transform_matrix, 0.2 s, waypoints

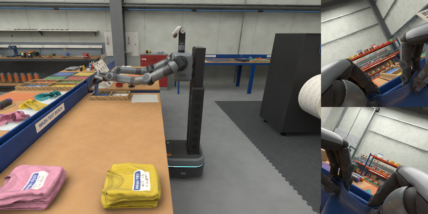R 865 -67 160, 50 42 -76, 77 18 61, 0, tips 16 39 124, 24 53 126, 6 53 126, -13 47 121. L 860 12 161, 54 -37 -76, -78 11 -61, 0, tips 17 -43 122, 24 -58 125, 6 -54 124, -13 -51 121. Base. Camera 231 1873 606, 0 -94 -35, -100 -1 1
right matrix: -0.394 0.769 0.503 0.865 0.890 0.184 0.417 -0.067 0.228 0.613 -0.757 0.160; gripper: 0.000; thumb: 0.016 0.039 0.124; index: 0.024 0.053 0.126; middle: 0.006 0.053 0.126; ring: -0.013 0.047 0.121
left matrix: -0.309 -0.782 0.541 0.860 -0.924 0.112 -0.365 0.012 0.225 -0.613 -0.758 0.161; gripper: 0.000; thumb: 0.017 -0.043 0.122; index: 0.024 -0.058 0.125; middle: 0.006 -0.054 0.124; ring: -0.013 -0.051 0.121
base: 0.000 0.000 0.000

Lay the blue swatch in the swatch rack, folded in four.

right matrix: -0.399 0.756 0.519 0.868 0.891 0.188 0.412 -0.068 0.214 0.628 -0.749 0.147; thumb: 0.022 0.076 0.106; index: 0.022 0.029 0.115; middle: 0.006 0.040 0.119; ring: -0.013 0.048 0.121
left matrix: -0.314 -0.767 0.560 0.863 -0.925 0.113 -0.364 0.013 0.215 -0.632 -0.744 0.147; thumb: 0.021 -0.070 0.108; index: 0.022 -0.038 0.116; middle: 0.006 -0.047 0.120; ring: -0.013 -0.050 0.121
